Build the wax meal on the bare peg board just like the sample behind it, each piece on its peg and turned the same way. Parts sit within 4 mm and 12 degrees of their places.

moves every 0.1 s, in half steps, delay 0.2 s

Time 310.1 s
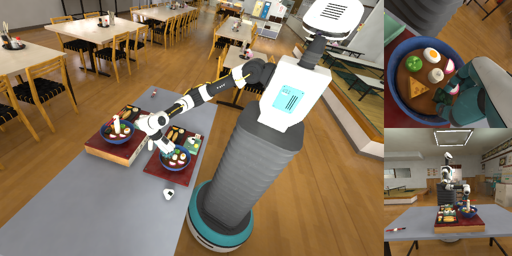C540 R499685407500600499596499472009t516530624i516563625m507545563r490542556l478541551e529624466

hold
R502500500
R502504498498500500500
R500508498
R500510498
R502508500
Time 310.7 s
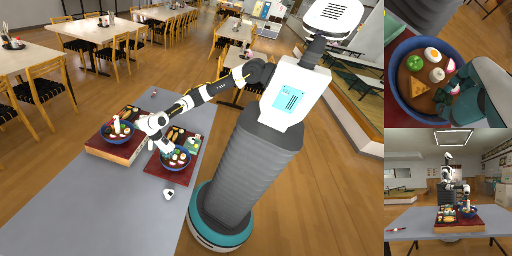C540 R499686407500600499596500472009t516530624i516563625m507545563r490542556l478541551e529624466

R504508500
R502510500
R502510500
R502506500
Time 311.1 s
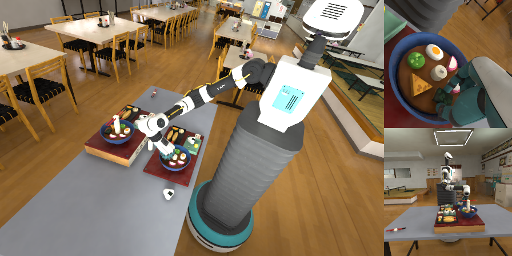C540 R499688407500600498596499472009t516530624i516563625m507545563r490542556l478541551e530625465

hold
hold
R502500502500506500500
R500498502500510500500t501512496i501489497r500501499
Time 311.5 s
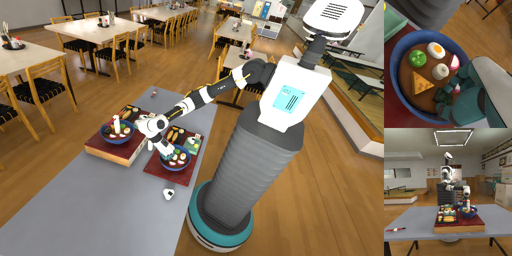C540 R499690407500600498596500472009t516530624i516563625m507545563r490542556l478541551e530626464

R500496504500508500500t500504499i500496499r500501500
R500494502t501499500i500501500r500499500
R502490500t501496500i501503500r500499500
R502484498t501495500i501504500
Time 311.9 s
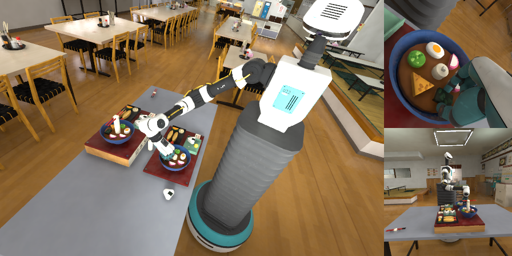C540 R498689408500600498595500468010t516529624i516564625m507545563r490543556l478541551e530625466

R502472500
R502464500t499497500i499502500m500499503r500499502l500499501
R502470500t499498500i499502500m500498507r500499506l500499503
Rm500499508l501497504
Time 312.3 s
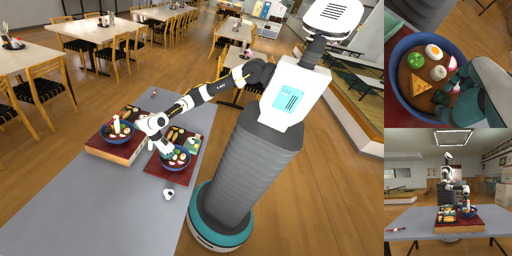C540 R498687407500600498595500468016t517525624i517568625m507545563r490542556l478541551e529624467

Ri499502500m500499507l501499505
Rt499499500m499500505r500500502
Rr500500502l500500503
R502490500r500500502
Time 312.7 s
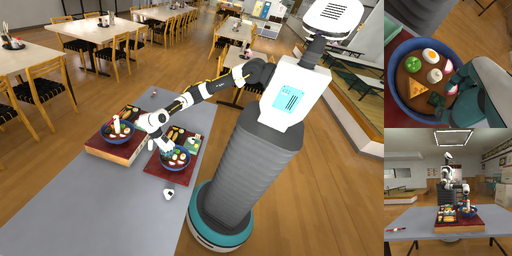C540 R498684408500600498595500468018t516523624i516570625m507543571r490540562l479539555e528622469

R502478500r500500502l500500502
R502462500m500500501r500500502
R502448500
R502446500
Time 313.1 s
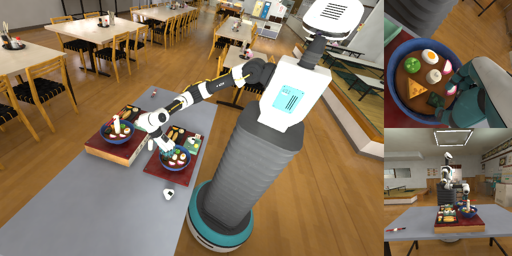C540 R498681408500600498595500468019t515523624i515571625m506543573r490540565l478539559e526619471

R502454500
R502468500
hold
hold
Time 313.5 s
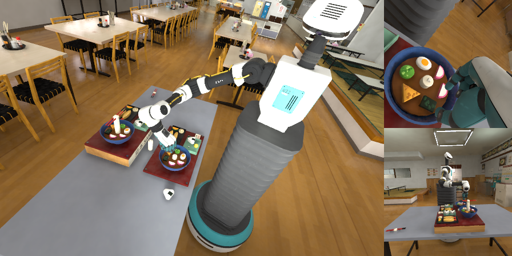C540 R498673408500600498595500468019t515523624i515571625m506543574r490540566l478539559e523614474

hold
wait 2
Rt500496501i500505501m500501504
Rt500486502i501516502m499506523
Rt500474501i503526501m498529544
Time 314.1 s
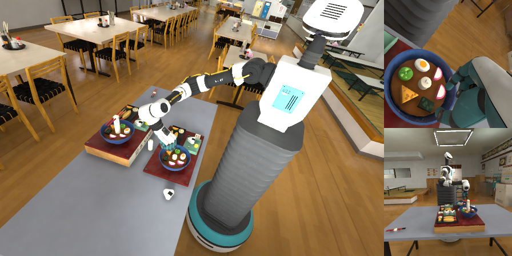C540 R498671408500600498595500468019t515523624i515571625m506543574r490540566l478539559e522612475

Rt500470498i507527498m499552545
Rt500478497i505517497m501552528
Ri506509497m502538508
Ri503504499m502518500
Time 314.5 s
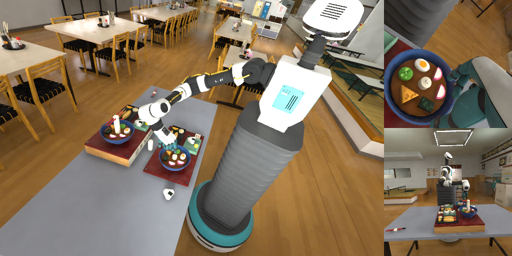C540 R498671408500600498595500468067t515499626i518596627m505567617r490540566l478539559e522612475

hold
R502498498t500505501i500493501m500493500
R503502488500502500500t500511501i500484501m500487500
R505508474500504500500t500515501m500487500
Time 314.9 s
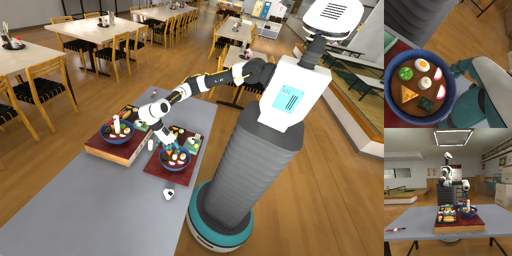C540 R498671408500600498595500468096t515488623i524606624m507605625r490540566l478539559e522612475

R510518456500508500500t500513500i500488500m500488500
R513528443500510500500t500511500i500495500m500490500
R518536425502512500500t500505500i500494500m500495500
R519542411502512500500i500499500m500499500
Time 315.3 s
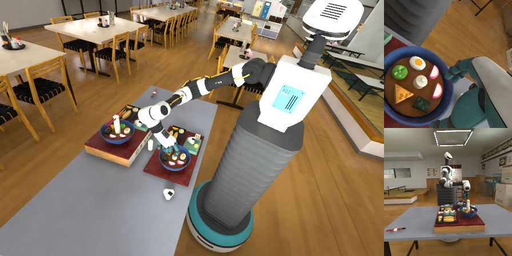C540 R499673403500600498594499465072t515503624i524590625m506591625r490540566l478539559e524618470

R521546403502514500500t500506500i500497500m500498500
R521546403500514502500t500503500
R519542409502514502500t500506500i500496500m500497500
R516538419500512502500t500501500i500499500m500499500
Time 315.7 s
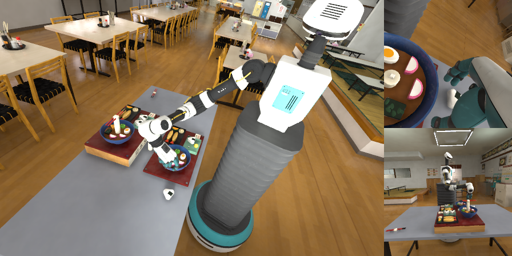C540 R502682387501600499590499457061t515509624i524585625m506585625r490540566l478539559e533631451

R516532433500510502500t500499500
R513524449500508502500
R510516464500506502500
R507508476
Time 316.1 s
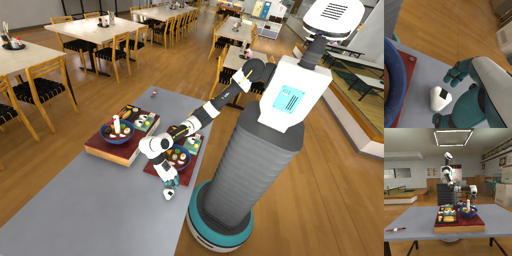C540 R505691370501600500586499450055t515512624i524583625m506583625r490540566l478539559e539635433

R505502488500502500500
R502498496
hold
hold
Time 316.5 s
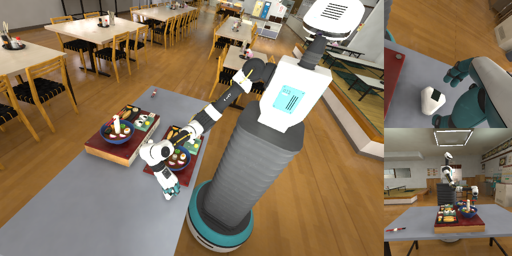C540 R506693365500600500585500447057t515511624i524583625m506583625r490540566l478539559e541635427

R504506502
R504516502
R504528502500500502500
R504536502
R504538502498498502500
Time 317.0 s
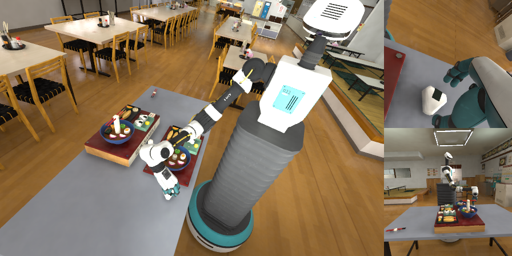C540 R506695365500600500585500447057t515511624i524583625m506583625r490540566l478539559e541635427

R504532502
R502520500
R502510500
hold
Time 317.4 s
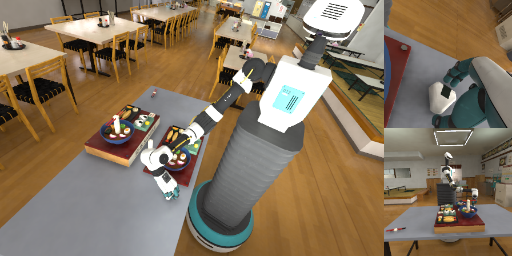C540 R507704365500600499585500448057t515511624i524583625m506583625r490540566l478539559e542635424

hold
hold
R502498502t500505500i500495500m500495500
hold
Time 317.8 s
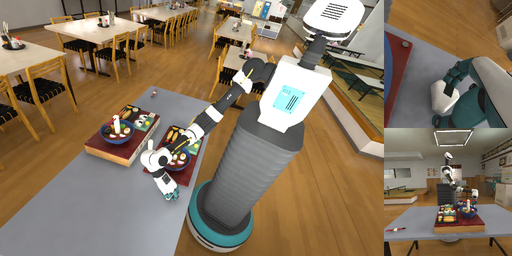C540 R507705365499600499585500448057t515511624i524583625m506583625r490540566l478539559e542634424

Ri500495500m500495500
Rt500504500i500495500m500495500
Rt500504500i500495500m500495500
Rt500499500i500495500m500495500
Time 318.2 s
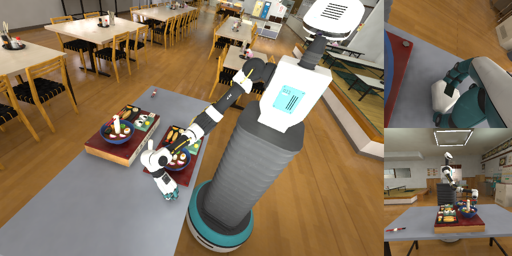C540 R506705365499600499585500448047t515515625i524577625m506577625r490540566l478539559e542634424

Rt500504500i500499500m500499500
Rt501513498i500497499m500497498r500500498l501500498
Rt501521496i499494499m500494498r500500497
Ri499492498m500492497l501500497
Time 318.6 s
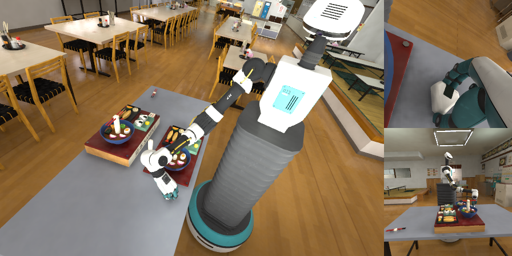C540 R506705365499600499585500448045t515515625i524575626m506575626r490540566l478539559e542634424

Rt501519496i499489498m499489497r500500497
R504494500r500500497l501500498
R504484500l500500498
R504472504m500490498r500500497l500500498
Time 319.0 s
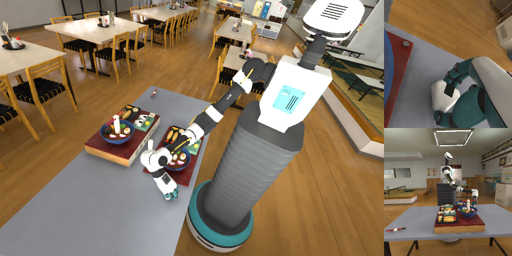C540 R506705365499600499585500448043t515518624i524576625m506576625r490540562l479539556e542634424

R505456512500498500500
R509444522500494500500r500501497l500501498
R514430539500490500500
R517422551502488500500
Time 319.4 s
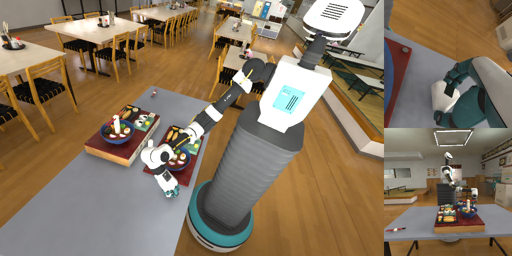C540 R507698367499600499586500449043t515518624i524575625m506576625r490540559l479540554e542636429

R519422557502488502500r500501498l500501498
R519430555500486500500
R517440551500488500500
R514452543500490500500r499502499l500501500
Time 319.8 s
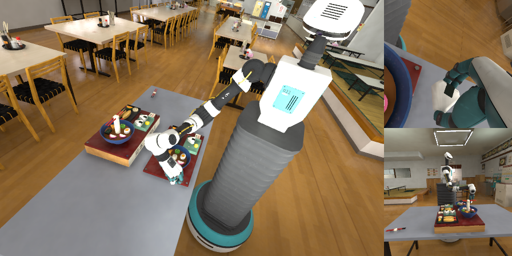C540 R510683378498600499590502457043t515518624i524575625m506576625r490542556l478541551e540636445

R512464533502492500500
R509472524502494498500
R505484512500496498500
hold
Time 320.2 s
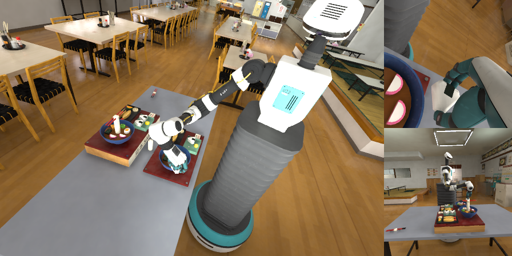C540 R513676385498600500593502462043t515518624i524575625m506576625r490543556l478542551e536633454

hold
hold
B497499500
B489497500
R504496502 B478494501
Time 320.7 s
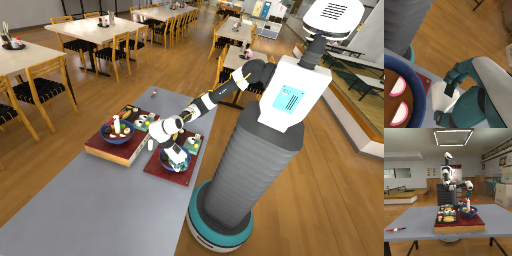C540 R513675385498600499593501463043t515518624i524575625m506576625r490543556l478542551e535633455

B466492501
B456489501
B449487500
B444485501
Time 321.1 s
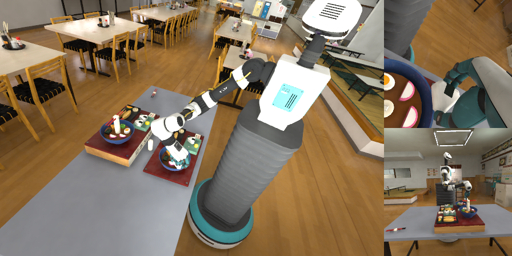C540 R516675395498600500593501463043t515518624i524575625m506576625r490543556l478542551e539632469

B443485501
B446486501
B451488501
B458489501
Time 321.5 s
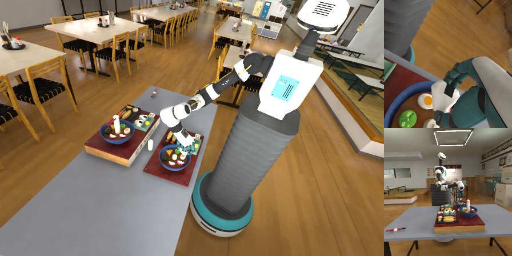C540 R522675418498600499593501463043t515518624i524575625m506576625r490543556l478542551e545633490

B467492500
B479495500
B491498500
hold
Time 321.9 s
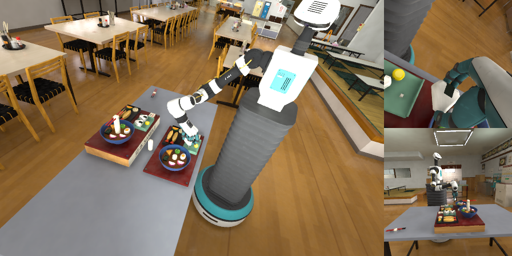C540 R527675433498600499593501464043t515518624i524575625m506576625r490543556l478542551e549633502

hold
hold
hold
hold
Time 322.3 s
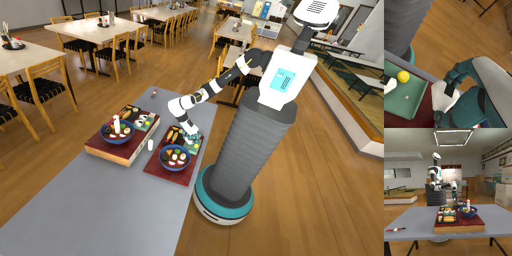C540 R527675434498600499593501463043t515518624i524575625m506576625r490543556l478542551e550633504

hold
hold
hold
hold
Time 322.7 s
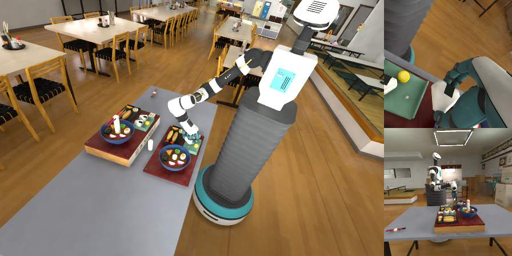C540 R527675435498600499593501463043t515518624i524575625m506576625r490543556l478542551e550633504

R504504506500498500500
R505514516500496500500
R509530528498494500500
R512540535498492502500
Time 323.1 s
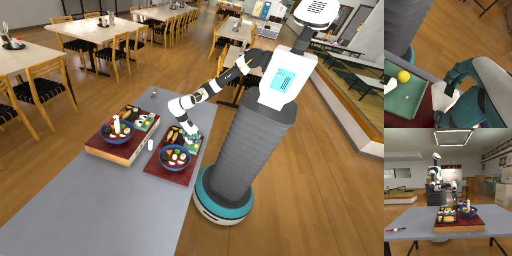C540 R528676435498600499593501464043t515518624i524575625m506576625r490543556l478542551e550633506

R512550535498490502500
R510556531498490500500
R509552520
R505544510
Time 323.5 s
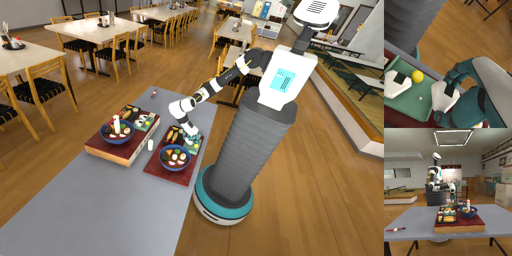C540 R529683441498600498595502469043t515518624i524575625m506576625r490543556l478542551e552633510

R502528502
R502516500
R502506500
R502500500
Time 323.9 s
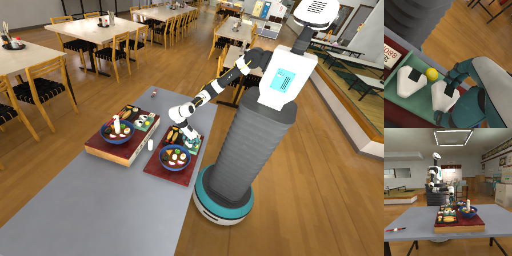C540 R530693444499600497596501471043t515518624i524575625m506576625r490543556l478542551e556636509

hold
hold
R502500500500498502500
R502504500500498504500
R502508500
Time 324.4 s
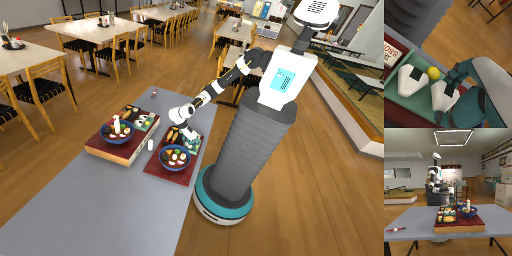C540 R530694444498600497596501471043t515518624i524575625m506576625r490543556l478542551e556636509

R502510500
R502510500
R502510498
R500508498
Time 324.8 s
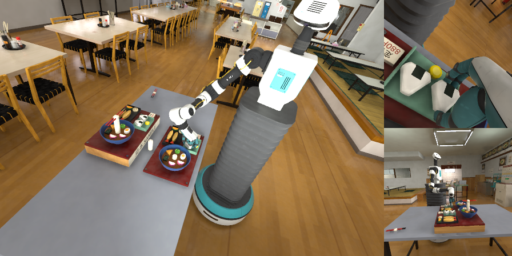C540 R530696444497600497596502472043t515518624i524575625m506576625r490543556l478542551e557637508

R500508500
R500506500
hold
hold
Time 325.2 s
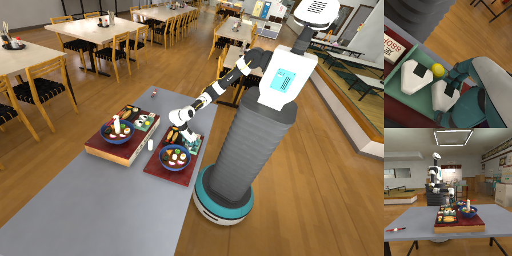C540 R530698444497600497596502472043t515518624i524576625m506576625r490543556l478542551e558638507

R502496500t502515498i499492499m500492498
R502494498t501506499i500497499m500497499
R502490498t500499500i500501500m500501500
R502484498t499497500i500503500m500503500
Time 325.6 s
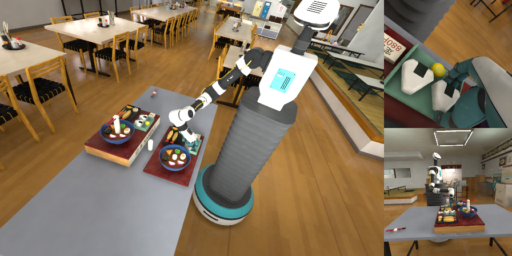C540 R530698444497600497596502472043t515518624i524576625m506576625r490543556l478542551e558638507

R502472500t499495500i500505500m500505500
R502464500
R502470500i500502500r500499502l500499501
Rt500499500i500501500r501496503l501498505
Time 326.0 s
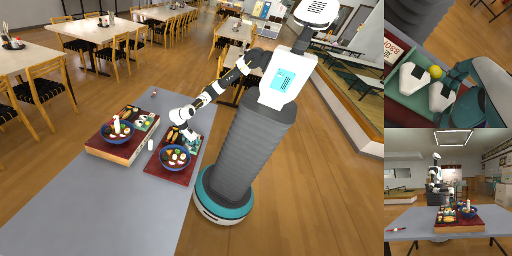C540 R530695444497600497596502472051t515514624i524580625m507580625r490543556l478542551e557637508

R502496500r500499505l500499503
Rr500499503l501498505
Rr500501505l501499504
hold
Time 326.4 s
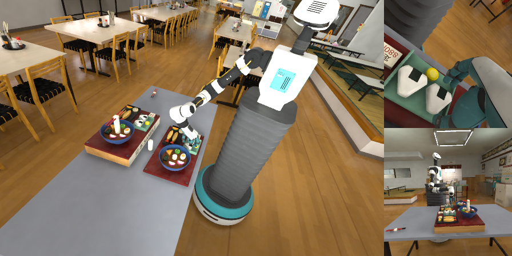C540 R530692444497600497596502472054t515512624i524581625m507581625r490541560l478540555e556636510

R502494500r500501503
R498484498500502502500r500500502l500500501
R492472498500506502500l500500501
R474462497500520500500
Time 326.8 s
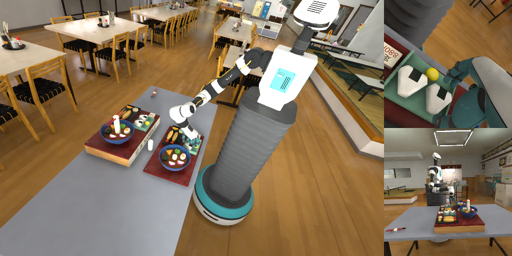C540 R530692444496600497596503472054t515512624i524581625m507581625r490541564l479539559e555635511

R456460494500536498500t500506500i500494500m500494500r500499501
R432464490500554498500t500503500i500499500m500499500
R417470488500566498500t501509499i500496500m500496499r500499500l500500499
R409474487500572498500t500504500i500495500m500495500r500500501l501500500
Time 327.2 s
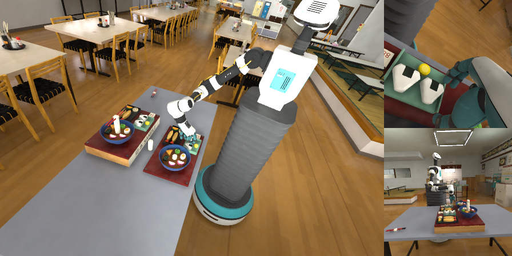C540 R522685443496600498587502451048t515515624i524578625m506578625r490540566l479539559e548629515

R409480487500572498500t500504500i500495500m500495500
R409484487498572500500t500503500i500496500m500496500l500500501
R407488487498574500500t500503500i500496500m500497500
R409492487498572500500t500505500i500498500r500500499l500500499
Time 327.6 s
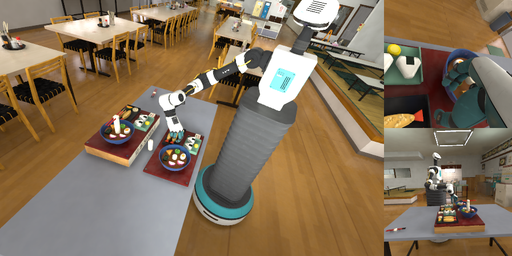C540 R505681441498600500558501419039t515520624i524574625m506574625r490540566l479539559e542623517

R409496487500572500500t500502500i500498500r500500499l501500500
R415498488500568500500t500506499i500498500m500497499l500500499
R425500488500560500500t500499500i500501500m499500500l500500501
R438504491498550502500i500500501m500500501
